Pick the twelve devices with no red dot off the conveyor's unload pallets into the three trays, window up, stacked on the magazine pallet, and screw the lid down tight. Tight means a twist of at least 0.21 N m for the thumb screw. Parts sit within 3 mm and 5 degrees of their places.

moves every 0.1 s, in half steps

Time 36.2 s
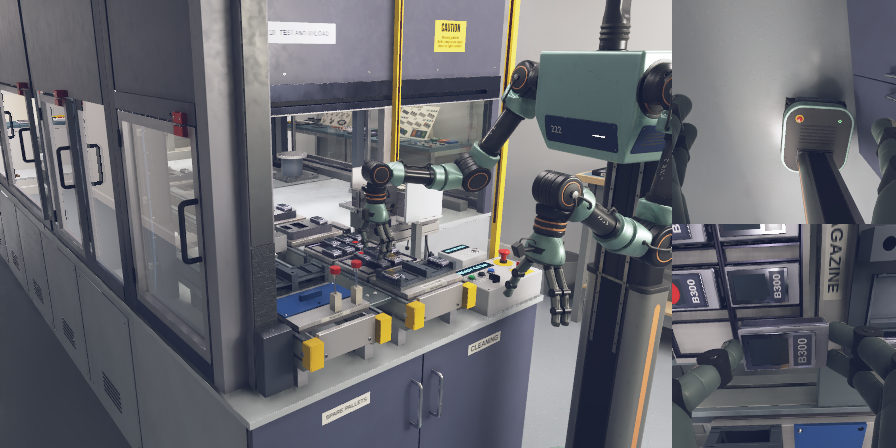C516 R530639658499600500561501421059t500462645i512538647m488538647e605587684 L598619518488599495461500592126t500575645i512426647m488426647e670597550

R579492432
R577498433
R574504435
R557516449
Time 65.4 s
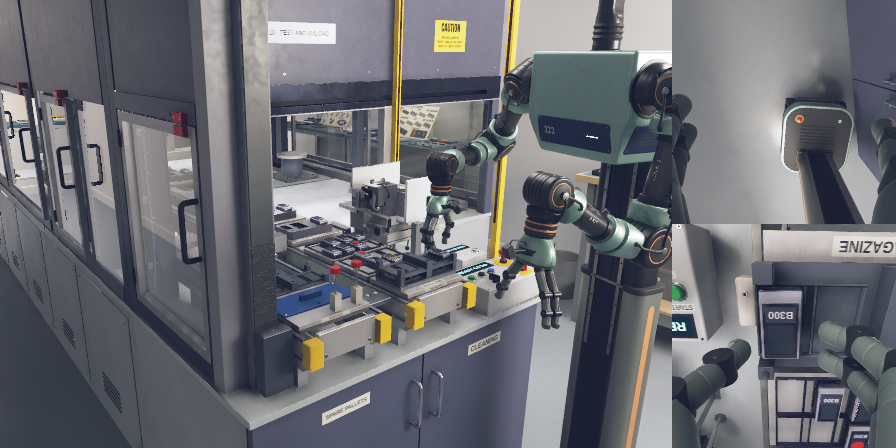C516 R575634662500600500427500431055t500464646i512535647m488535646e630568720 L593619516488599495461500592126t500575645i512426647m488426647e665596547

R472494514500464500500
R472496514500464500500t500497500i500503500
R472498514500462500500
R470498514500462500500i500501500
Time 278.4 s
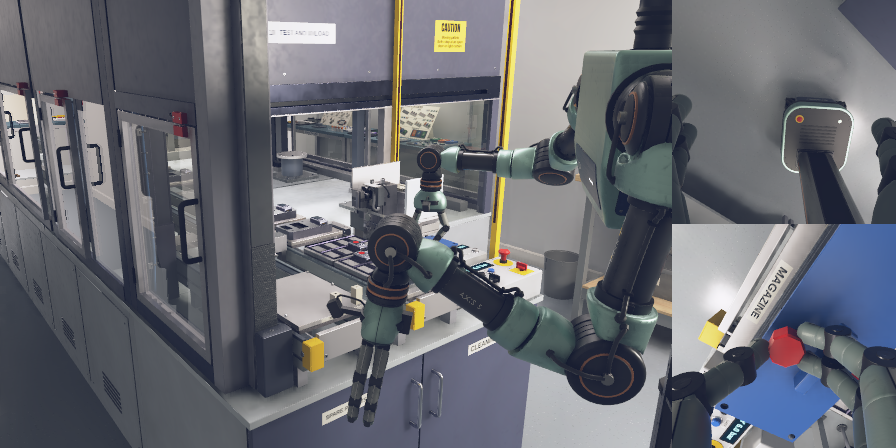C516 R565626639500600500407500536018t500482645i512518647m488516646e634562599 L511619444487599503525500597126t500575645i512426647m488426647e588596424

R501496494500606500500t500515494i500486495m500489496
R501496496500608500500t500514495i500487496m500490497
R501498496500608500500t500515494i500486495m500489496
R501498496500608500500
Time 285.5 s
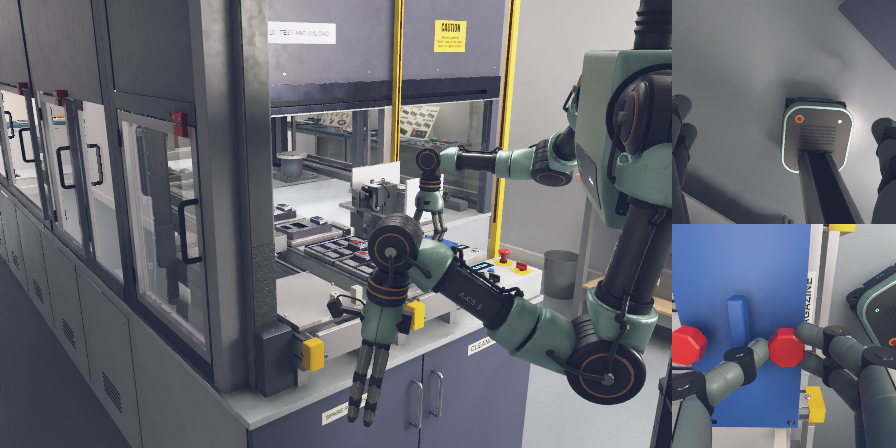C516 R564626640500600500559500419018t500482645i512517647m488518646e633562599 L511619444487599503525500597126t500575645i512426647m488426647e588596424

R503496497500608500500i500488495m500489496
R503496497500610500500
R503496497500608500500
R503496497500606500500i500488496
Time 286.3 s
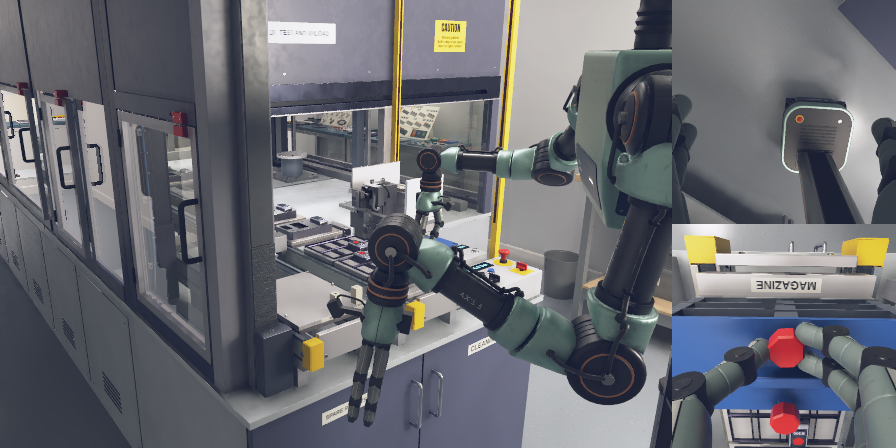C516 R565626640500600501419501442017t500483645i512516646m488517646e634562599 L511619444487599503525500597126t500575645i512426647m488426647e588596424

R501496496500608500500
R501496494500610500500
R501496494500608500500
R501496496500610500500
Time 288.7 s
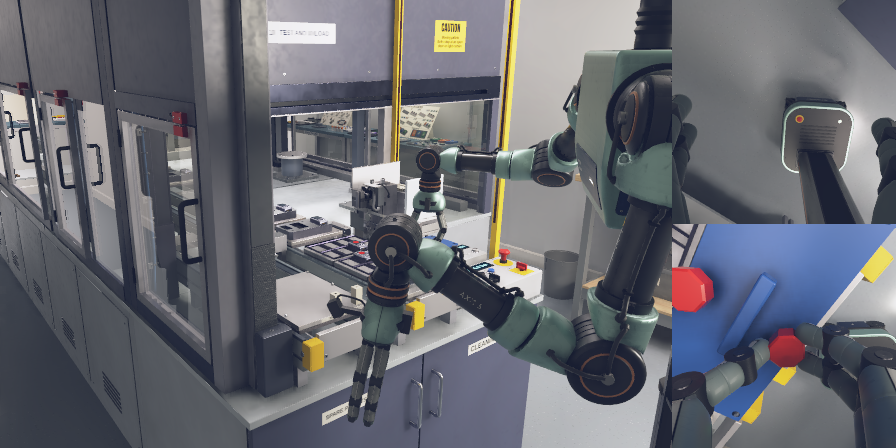C516 R564626639500600500596500474018t500482645i512517647m488517646e633563599 L511619444487599503525500597126t500575645i512426647m488426647e588596424

Rt500504499i500497499m500497499
Rt500499500i500501500m500501500
Rt500498500i500502500m500502500
Rt500497500i500503500m500503500
Rt500497500i500503500m500503500
hold
Rm500501500
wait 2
R502498498500494500500
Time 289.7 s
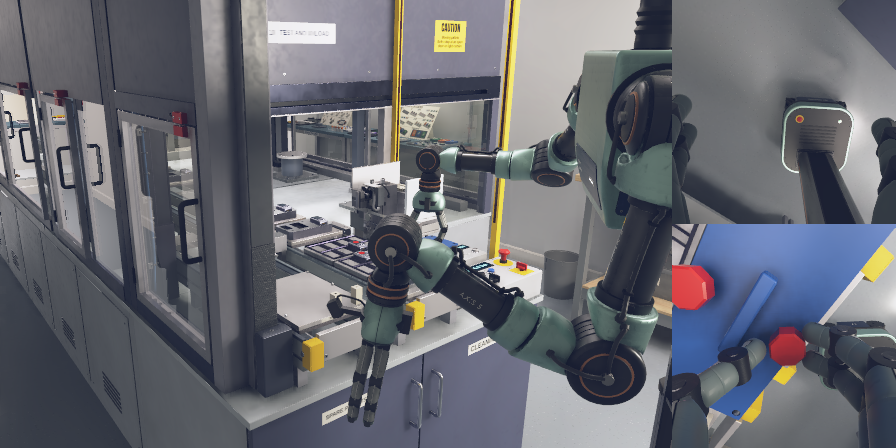C516 R564626639499600500597501474026t500478645i512521647m488521646e633563599 L511619444487599503525500597126t500575645i512426647m488426647e588596424

R503496497500456500500i500501500
R503496497500416500500t500499500
R503496497500396500500m500501500
R503498497500394500500t500499500
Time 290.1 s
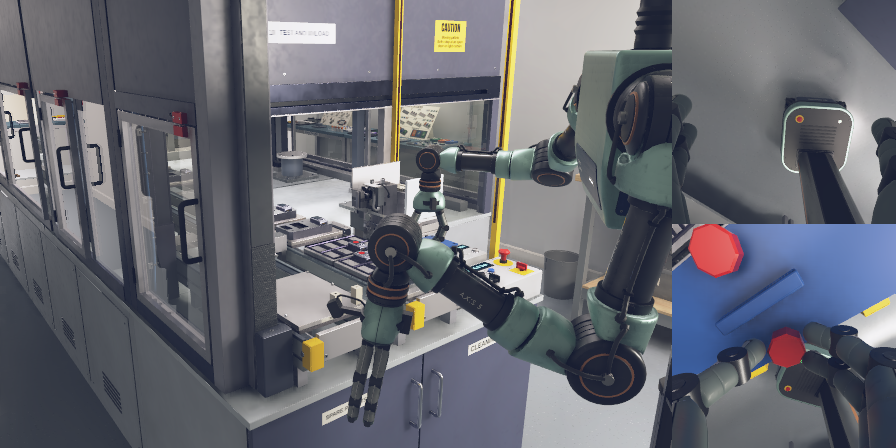C516 R564626639500600500597500524027t500477645i512522647m488521646e633563599 L511619444487599503525500597126t500575645i512426647m488426647e588596424

R501498494500394500500t500499500
R503498495500390500500
R503496497500390500500
R503496497500392500500
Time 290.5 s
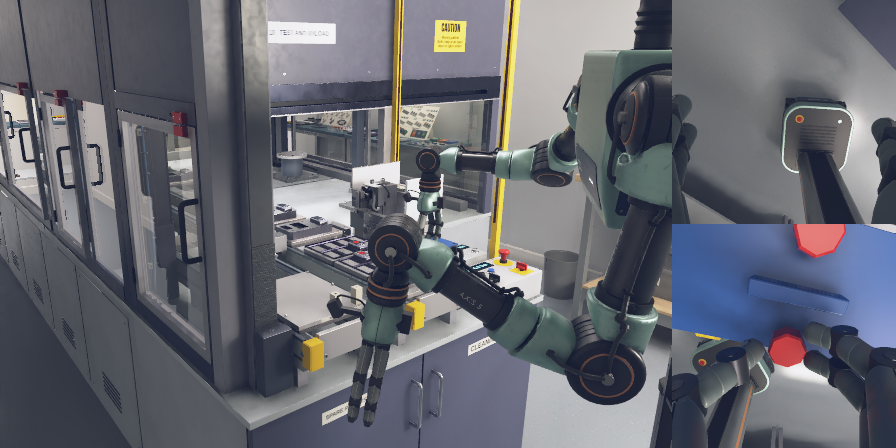C516 R564626639500600499551500586029t500477645i512522647m488522646e633563599 L511619444487599503525500597126t500575645i512426647m488426647e588596424

R503496497500394500500
R503498497500392500500
R504498499500392500500
R504498499500392502500
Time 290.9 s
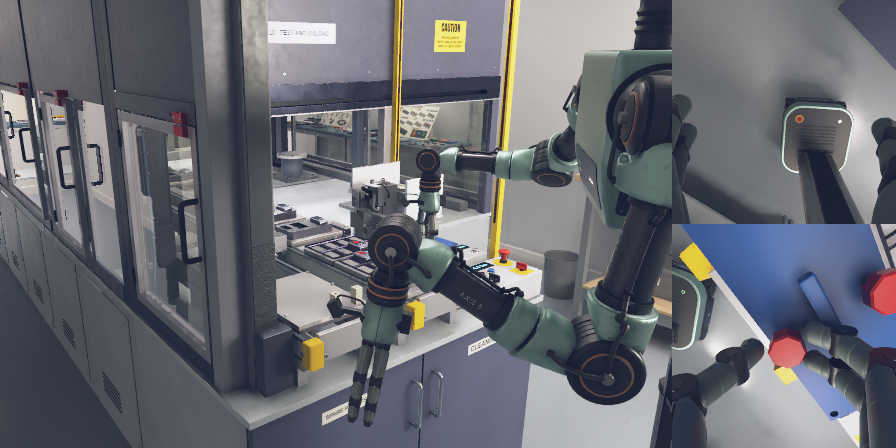C516 R564626639501600500477501597029t500477645i512522647m488522646e633563599 L511619444487599503525500597126t500575645i512426647m488426647e588596424

R504496499500392502500
R502496498500392500500
R503496497500392500500
R502498498500392500500
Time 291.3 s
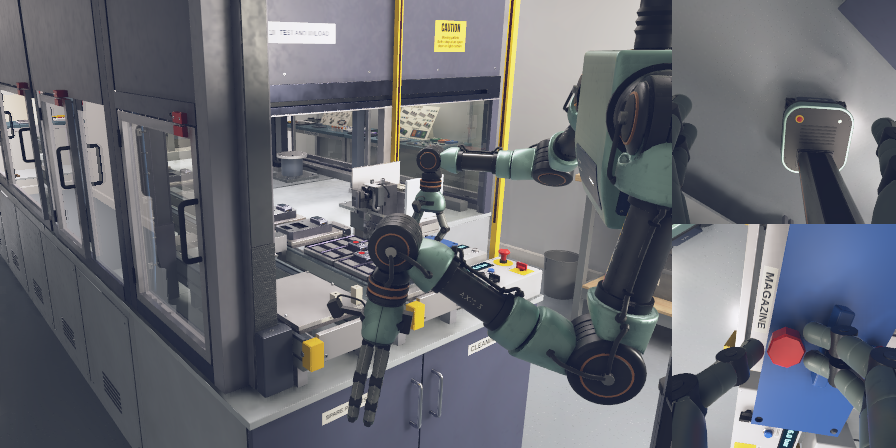C516 R565626639500600500415501552029t500477645i512522647m488522646e633562599 L511619444487599503525500597126t500575645i512426647m488426647e588596424

R502498498500390500500
R500498498500394500500
R500496498500392500500
R502496498500392500500
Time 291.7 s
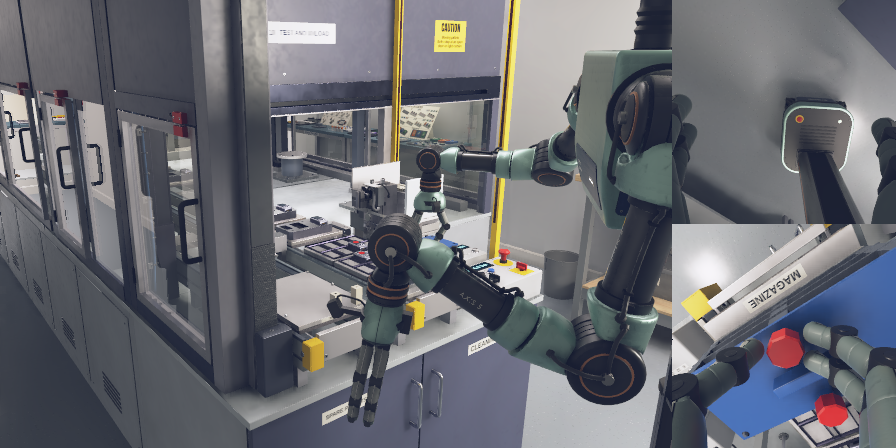C516 R565626639501600500403501477029t500477645i512522647m488522646e633563599 L511619444487599503525500597126t500575645i512426647m488426647e588596424

R502496498500390500500
R500498500500392500500
R500498500500392502500
R500498498500390502500
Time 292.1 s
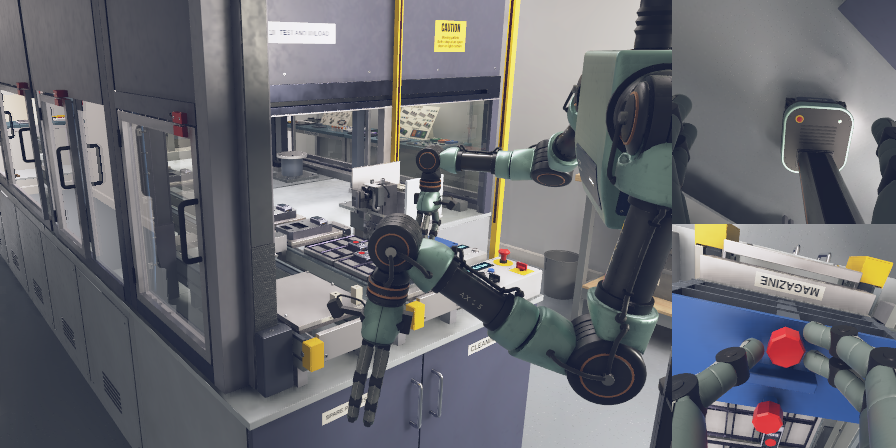C516 R564626640500600500448500414029t500477645i512522647m488522646e633563599 L511619444487599503525500597126t500575645i512426647m488426647e588596424

R500496498502390500500
R501496496502394500500
R501496496500392500500
R501498496500394500500
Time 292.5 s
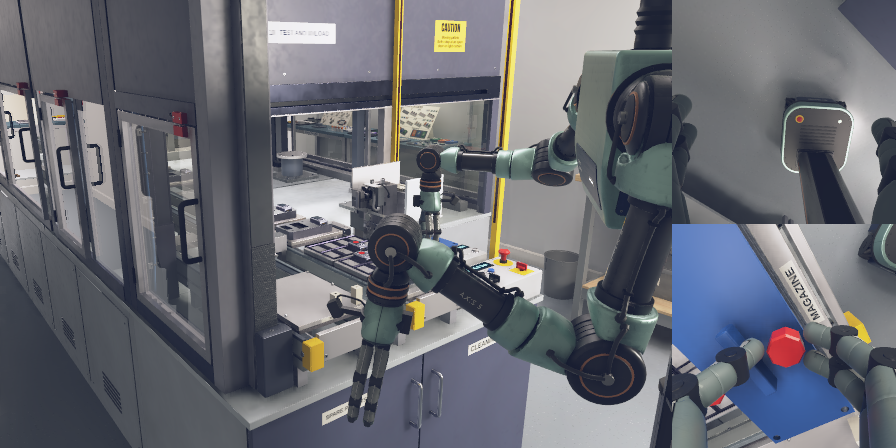C516 R564626640500600500524500403029t500477645i512522647m488522646e633562599 L511619444487599503525500597126t500575645i512426647m488426647e588596424

R499498496500390500500
R498498498500400500500
R500498498500434500500t500499500
hold
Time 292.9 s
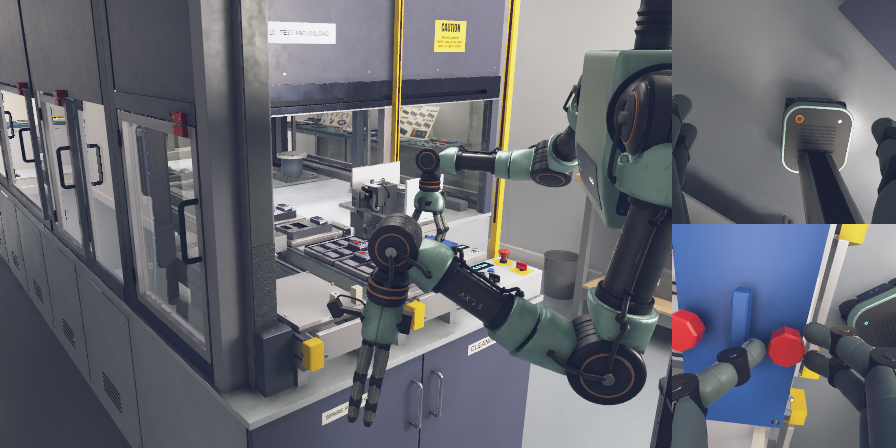C516 R564626639500600500579500439028t500478645i512522647m488522646e632563599 L511619444487599503525500597126t500575645i512426647m488426647e588596424

hold
Rt500498501
Rt500503501i500495500m500497501
R500496498t500504501i500494500m500496501
Rt500505500m500495500
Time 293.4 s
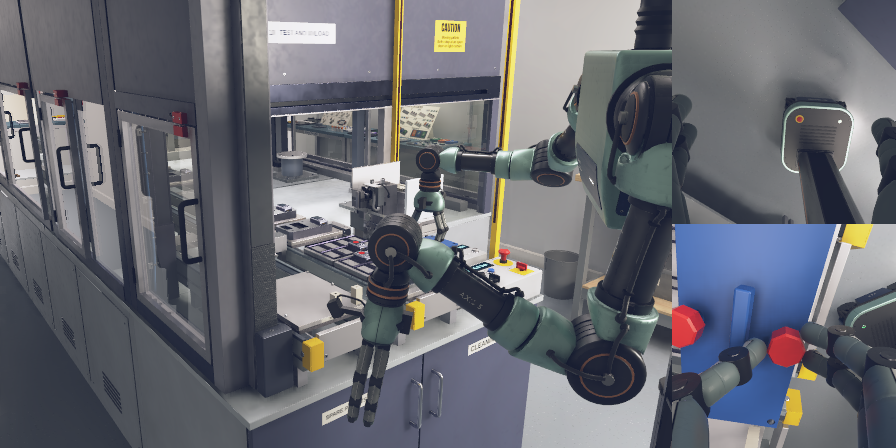C516 R564626640500600500580500440024t500479646i512519647m488520647e632563599 L511619444487599503525500597126t500575645i512426647m488426647e588596424

Rt500506500i500499500m500494500
R502496498500506500500t500506498i500494498m500496498
R502496498500542500500t500515494i500486495m500489496
R502496498500584500500t500517492i500485494m500487495
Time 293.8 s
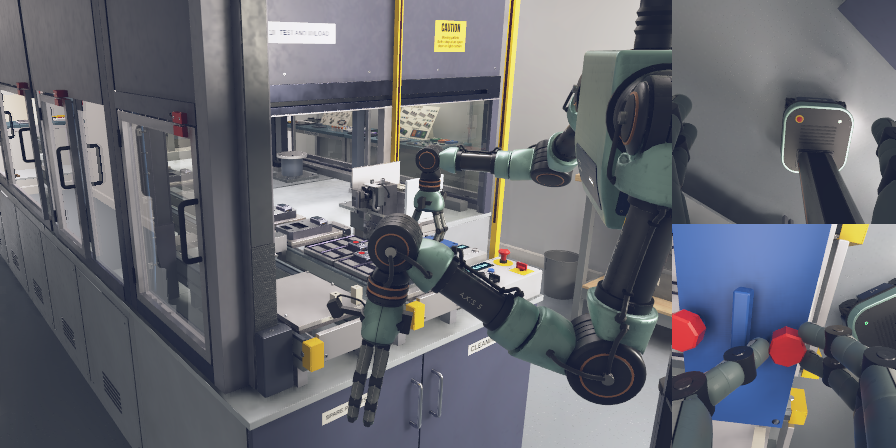C516 R564626640500600500573500431019t500482646i512518647m488518647e632563599 L511619444487599503525500597126t500575645i512426647m488426647e588596424

R503496497502606500500t500515493i500487495m500489495
R505496497502606500500t500515494i500486495m500488496
R505494497500608500500
R503494497500608500500t500519492i500484494m500486495
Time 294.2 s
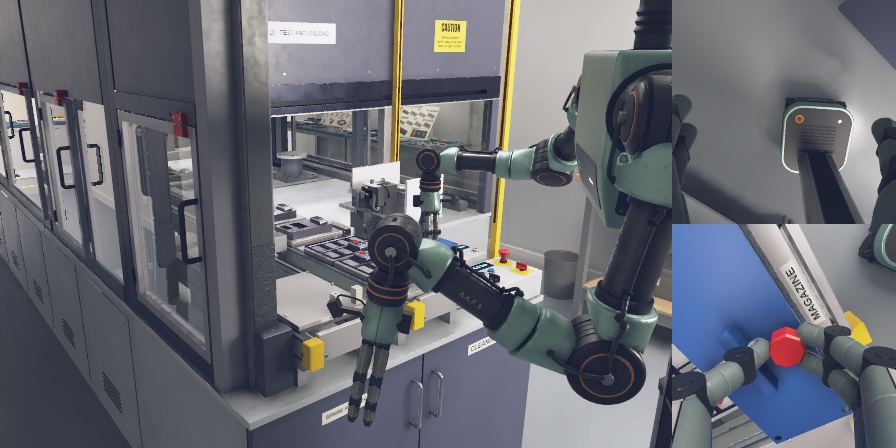C516 R564626640500600500505500400018t500482646i512517647m488517646e633562599 L511619444487599503525500597126t500575645i512426647m488426647e588596424

R503496497500610500500t500517493i500486495m500487496
R503496497500606500500t500519492i500484494m500486495
R503496495500608500500t500517493i500486495m500488496
R503496495500610500500t500516493
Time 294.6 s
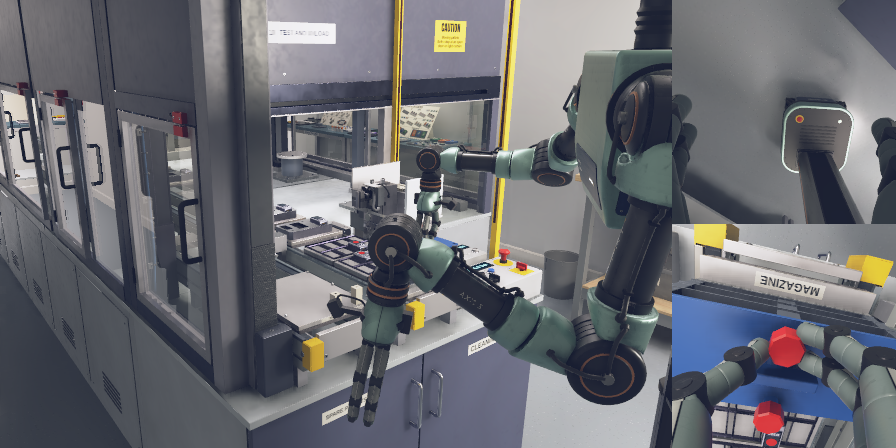C516 R565626640500600500432500427018t500482646i512517647m488517647e633562599 L511619444487599503525500597126t500575645i512426647m488426647e588596424

R503496495500608500500t500518492i500485494m500487495
R501496494500608500500t500520491i500483494m500485495
R501496494500608500500t500522490i500482493m500484494
R501496494500610500500t500520491i500484494m500485495
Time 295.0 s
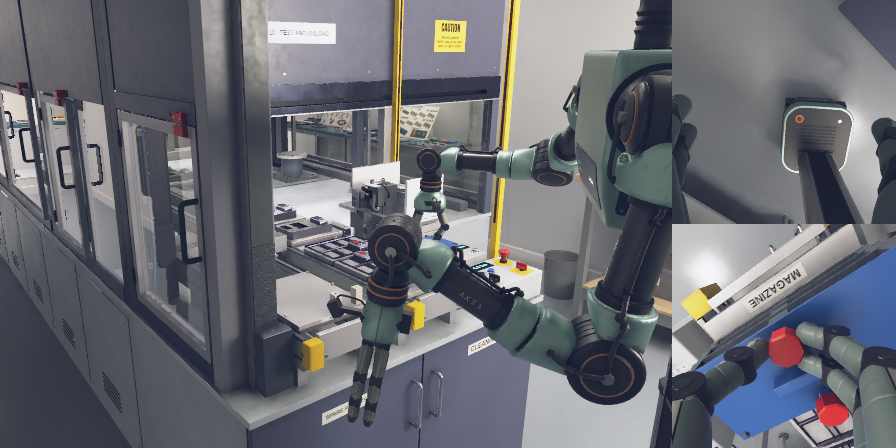C516 R565626639500600500400500497018t500482646i512517647m488517646e633562599 L511619444487599503525500597126t500575645i512426647m488426647e588596424

R501496494500608500500t500522490i500482493m500484494
R501496494500608500500
R499496496500608500500i500483493
R499496496500608500500t500516493i500487495m500489496
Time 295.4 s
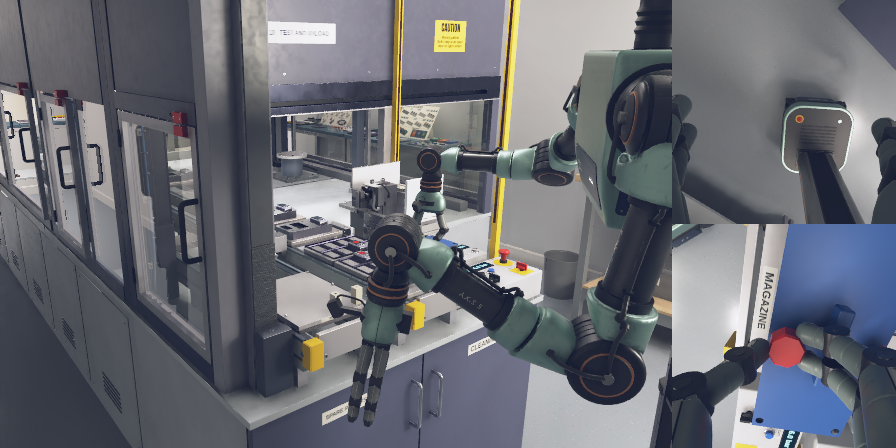C516 R565626639500600499427500568018t500482646i512517647m488517647e633562599 L511619444487599503525500597126t500575645i512426647m488426647e588596424

R499496496500610500500t500515494i500488496
R499496496500608500500t500517493i500486495m500488496
R499496496500606500500t500516494i500487496m500489496
R498496498500610500500
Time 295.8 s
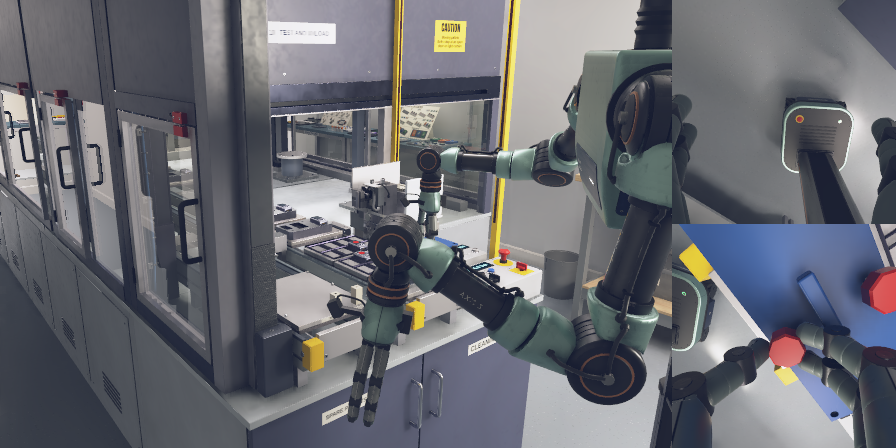C516 R564626639500600499497501600018t500482646i512517647m488517647e633563599 L511619444487599503525501597126t500575645i512426647m488426647e588596424

R498496498500610500500t500517493i500487495m500488496
R500496498500610500500t500518492i500486495m500486495
R503496497500608498500t500518492m500483494
R503496497500608500500t500518492i500487495m500482493
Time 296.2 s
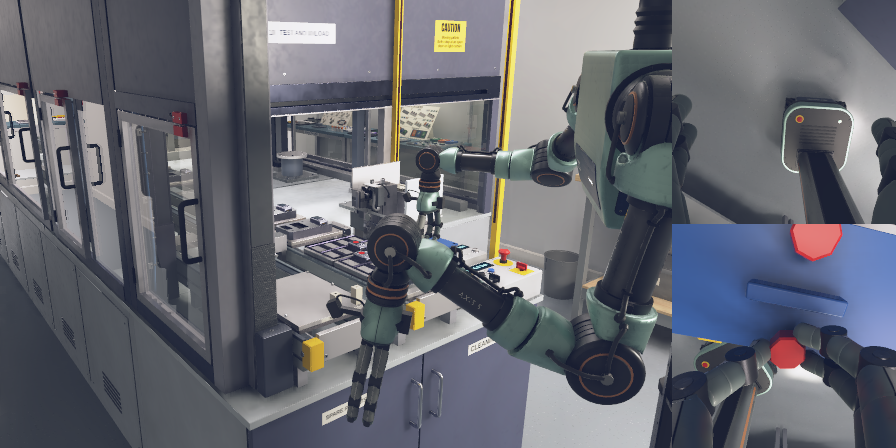C516 R564626639500600500569500572016t500483645i512515646m488519647e633563599 L511619444487599503525500597126t500575645i512426647m488426647e588596424

R503496497500608500500
R503496497500604500500
R503496495500582500500
R501496494500496500500t500517493i500490496m500483494
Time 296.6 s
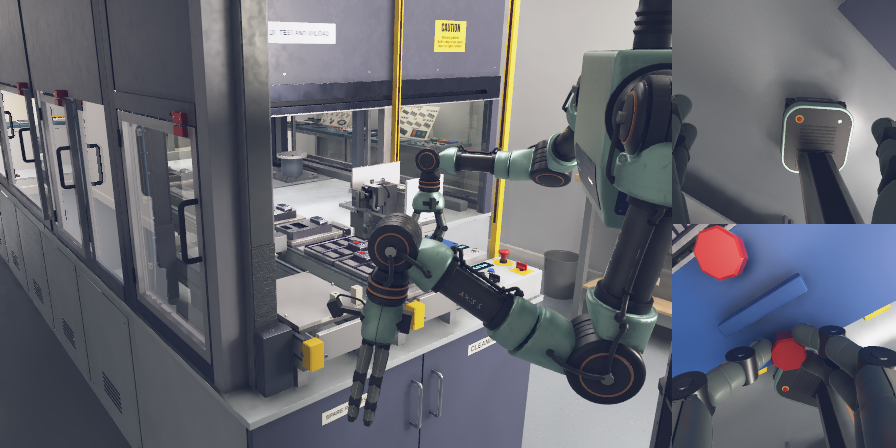C516 R563626640499600500599501512016t500483645i512513646m488519647e633563599 L511619445487599503525501597126t500575645i512426647m488426647e588596424

hold
hold
R503496495
hold
hold
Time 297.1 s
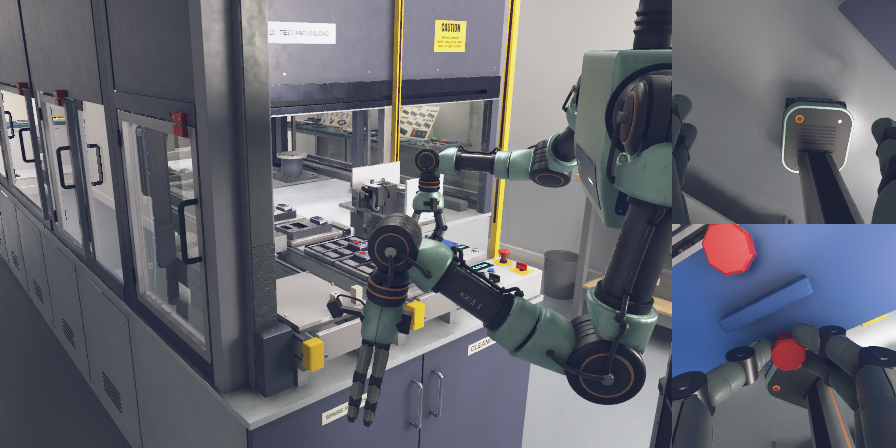C516 R563626640500600500597500525016t500483645i512514646m488519647e632563599 L511619445487599503525501597126t500575645i512426647m488426647e588596424

R503496495500502500500
R503496495500506500500
R503496495500508500500
R503496495500508500500
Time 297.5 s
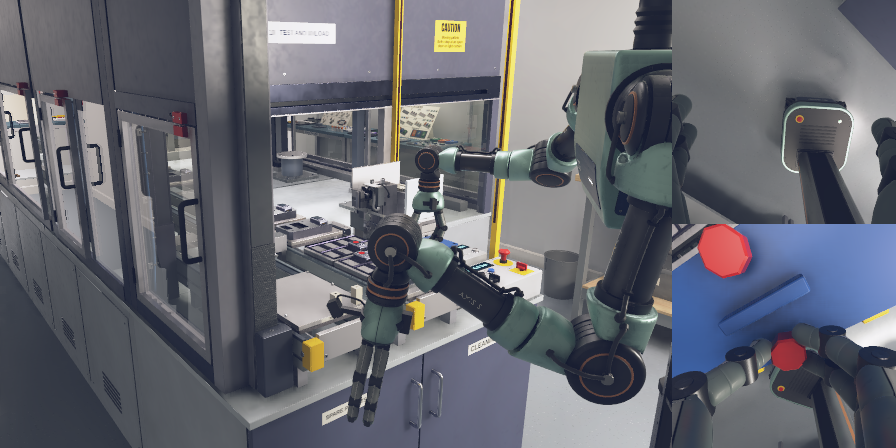C516 R563626640500600500598500520016t500483645i512514646m488519647e632563599 L511619445487599503525501597126t500575645i512426647m488426647e588596424

R503496495500510500500
R503496495500510500500
R503496495500510500500
R503496495500512500500t500516493i500491496m500482493
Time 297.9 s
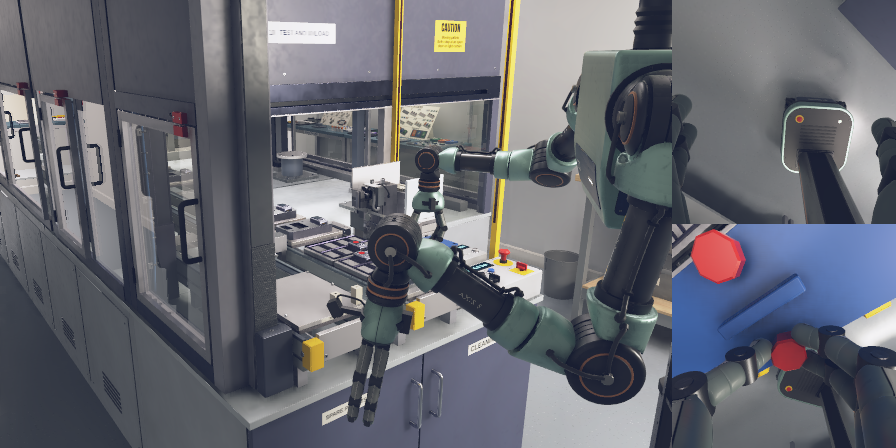C516 R563626640500600500599500512016t500483645i512513646m488519647e632563599 L511619445487599503525500597126t500575645i512426647m488426647e588596424

R503496495500510500500
R504496493500506500500
R504496493500504500500
R504496493500504500500
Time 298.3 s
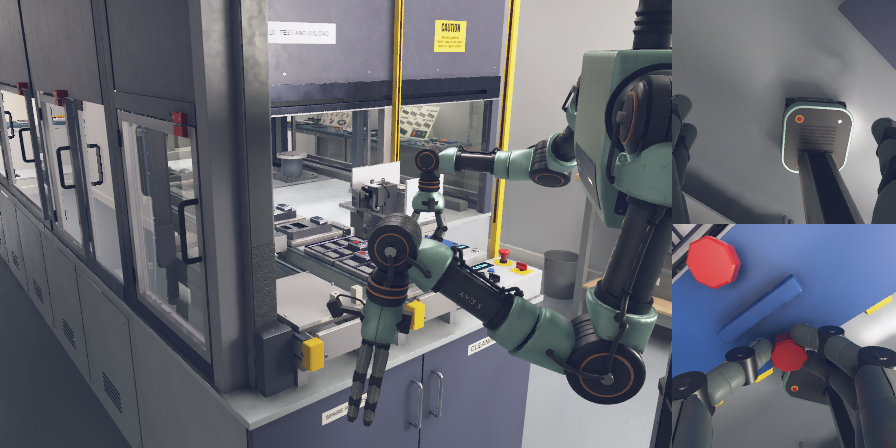C516 R563626640500600500600500508016t500483645i512513646m488519647e632563599 L511619445487599503525501597126t500575645i512426647m488426647e588596424

R504496493500504500500
R504496493500504500500
R504496493500506500500i500493498m500481493
R504496493500508500500
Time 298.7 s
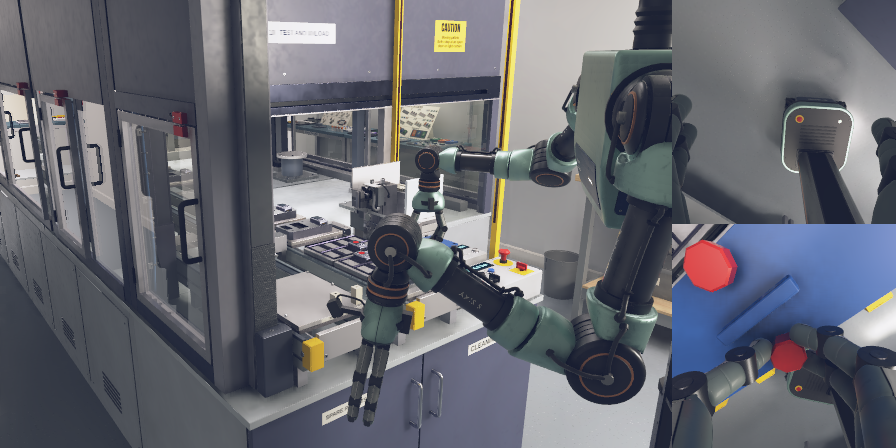C516 R564626640500600500600500504015t500483645i512512646m488519647e632563599 L511619445487599503525501597126t500575645i512426647m488426647e588596424

R502496492500510500500
R502496492500510500500
R502496492500510500500t500515494i500496498m500482493
R502496490500510500500
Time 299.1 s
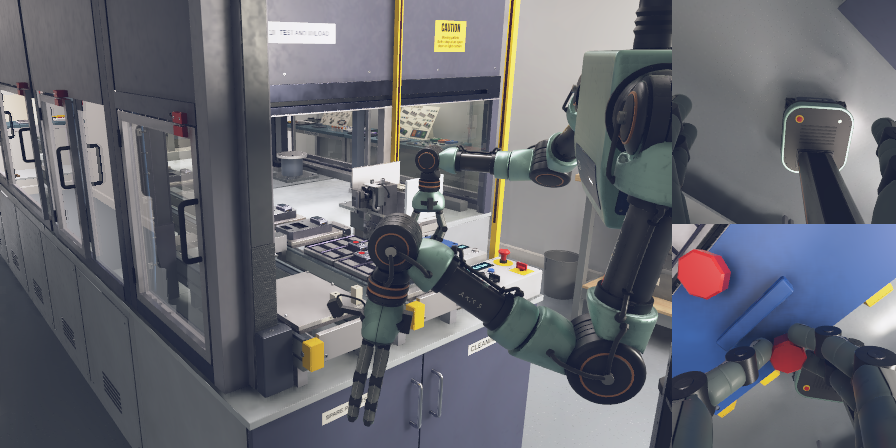C516 R564626641500600500600500496015t500484645i512511646m488519647e632563599 L511619445487599503525501597126t500575645i512426647m488426647e588596424

R502496490500508500500t500514494i500497498
hold
Ri500498499
hold
R501496494500500500500
hold
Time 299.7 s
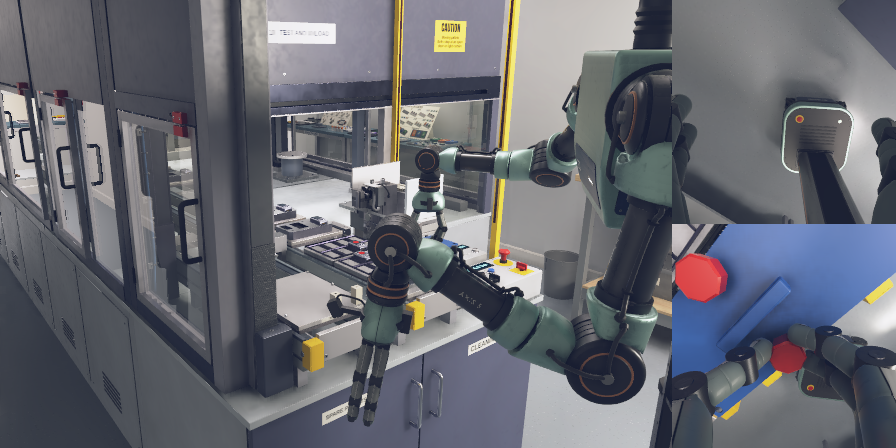C516 R564626641500600500600500493015t500484645i512511645m488519647e632563599 L511619445487599503525501597126t500575645i512426647m488426647e588596424

hold
R501496494
hold
R503496497
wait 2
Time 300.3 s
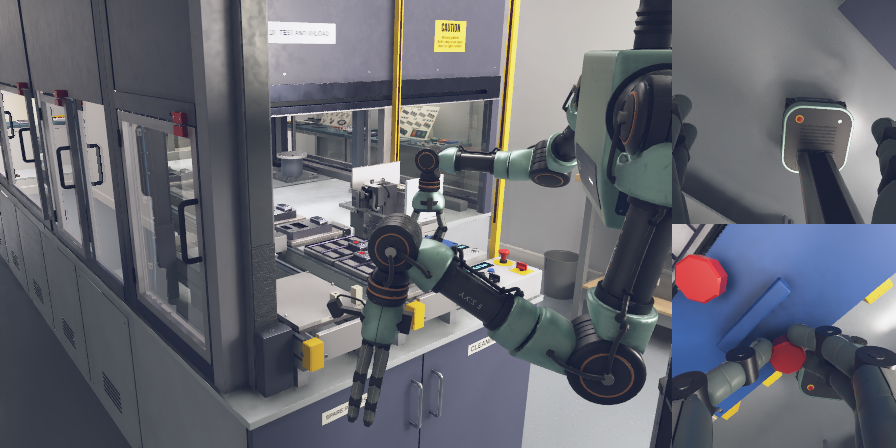C516 R564626641500600500600500493014t500484645i512511645m488519647e632563599 L511619444487599503525500597126t500575645i512426647m488426647e588596424

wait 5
Rt500510496i500499499m500486495
Rt500503499i500499500m500496499
Rt500499500i500501500m500501500
Rt500498500i500503500m500502500
Rt500497500i500504500m500503500
Rt500496500i500506500m500504500
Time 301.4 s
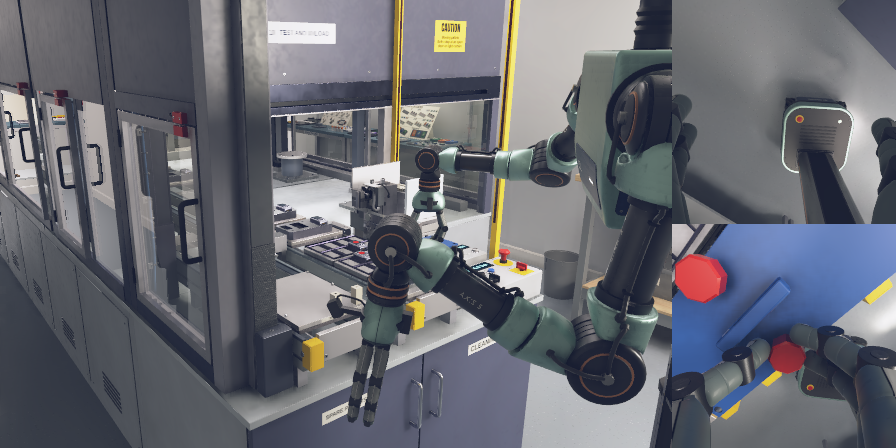C516 R564626641500600500600500494020t500481645i512513645m488522647e632563599 L511619444487599503525500597126t500575645i512426647m488426647e588596424

Rt500493500i500512501m500505500
Rt500495500i500513501m500502500
Ri500508501m500500499
Ri500502500
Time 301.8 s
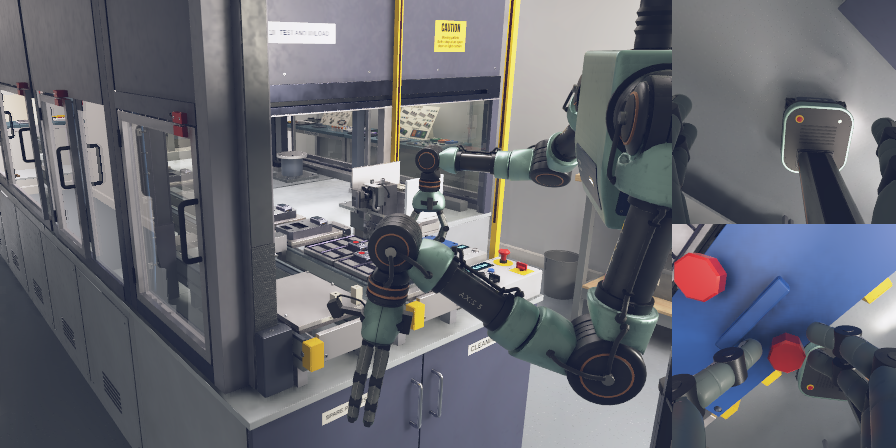C516 R564626640500600500600500494033t500475645i512525646m488525647e632563599 L511619444487599503525500597126t500575645i512426647m488426647e588596424

hold
R500496490i500499500
R501494486500500502500
R501494486
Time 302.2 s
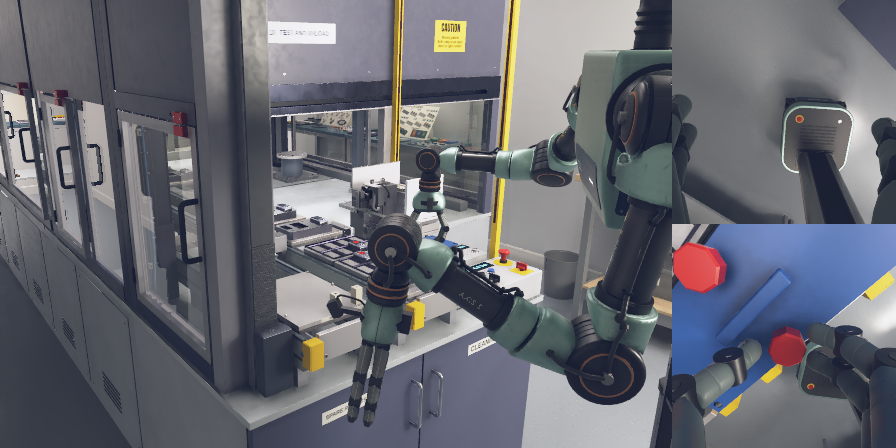C516 R564626639499600500600501494033t500475645i512525646m488524646e633563599 L511619444487599503525500597126t500575645i512426647m488426647e588596424

R502494490500490500500
R502496492500452500500
R503498497500414500500
R503498497500396500500
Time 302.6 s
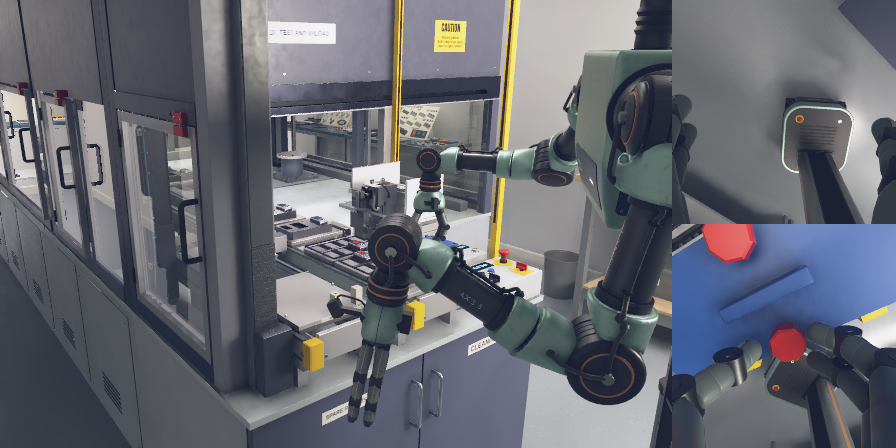C516 R564625638500600500594500535033t500475645i512524646m488524646e633562599 L511619444487599503525500597126t500575645i512426647m488426647e588596424

R503498497500392500500
R503498497500392500500
R503498497500392500500
R503496497500392500500
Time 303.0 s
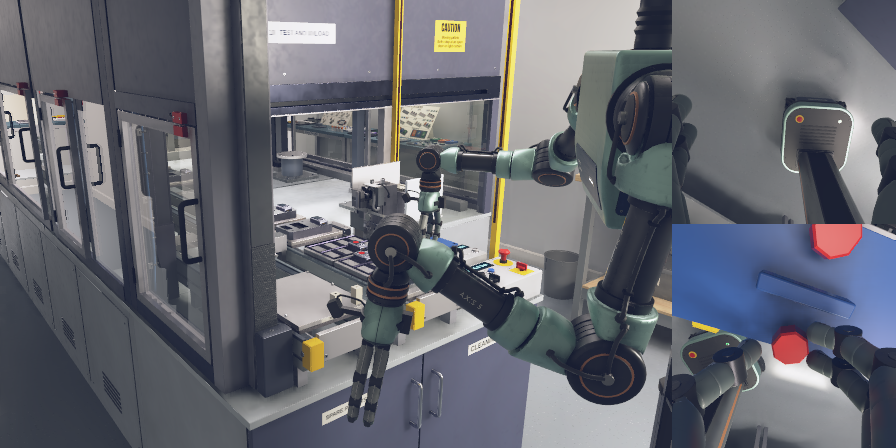C516 R564626638500600499542500591033t500475645i512524646m488524646e633563599 L511619444487599503525500597126t500575645i512426647m488426647e588596424

R503496497500392500500
R505496497500394500500
R505498497500402500500
R503498497500440500500
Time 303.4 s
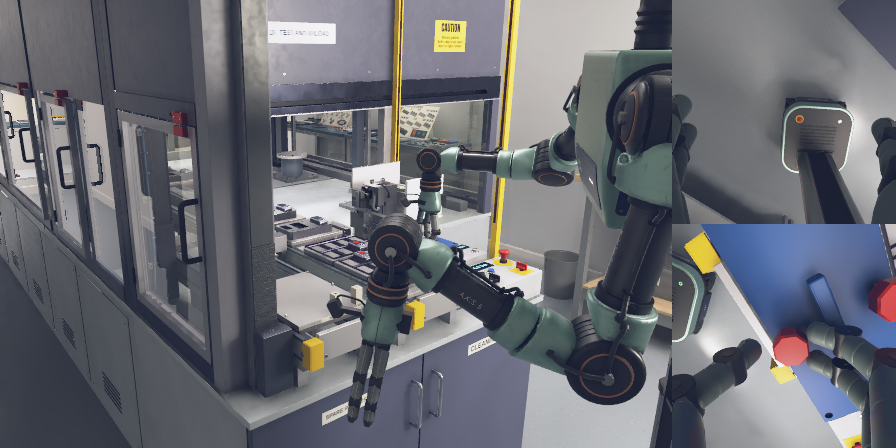C516 R564626638501600500472501596033t500475645i512524646m488524646e634562599 L511619444487599503525500597126t500575645i512426647m488426647e588596424

hold
R500496498
R500496498500500502500
hold
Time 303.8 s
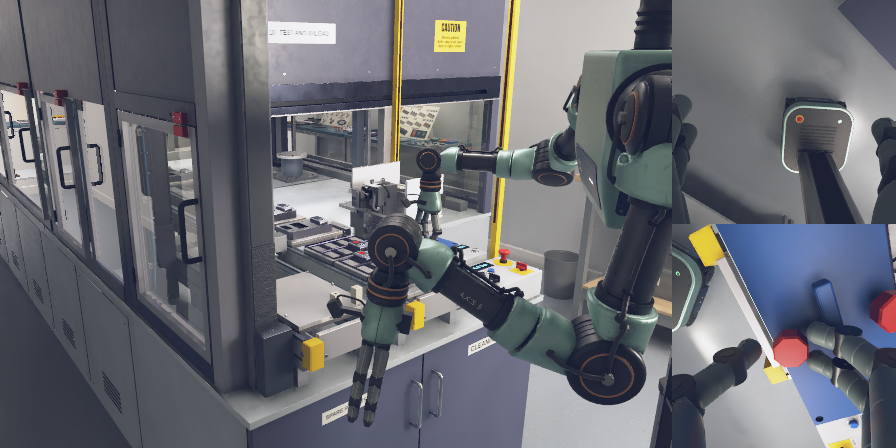C516 R564625638500600499469501595033t500475645i512524646m488524646e633562599 L511619444487599503525500597126t500575645i512426647m488426647e588596424

hold
R504498501t500505500i500495500m500496500
R505498503t500512500i500488500m500489500
R503498503m500489500
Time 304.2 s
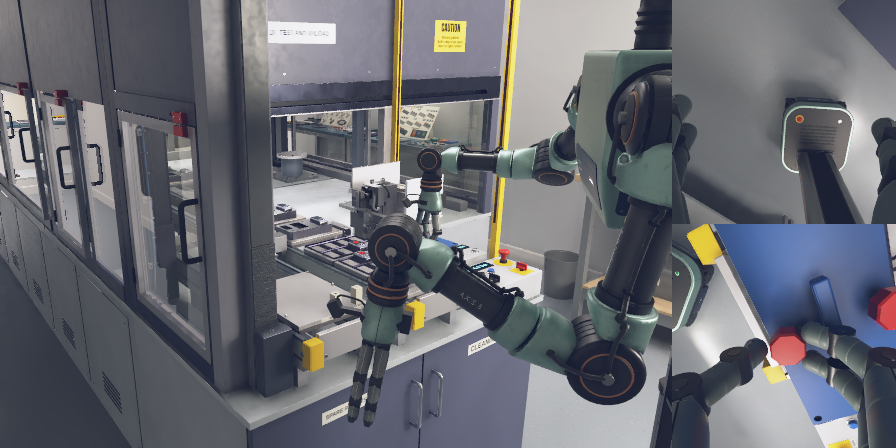C516 R565626639500600499469501595020t500481646i512519647m488519647e634562599 L511619444487599503525500597126t500575645i512426647m488426647e588596424

Rt500502499i500499499m500499499
Rt500507496i500494497m500497498
Rt500516491i500488494m500491495
R503498497500508500500t500517492i500487495m500489496
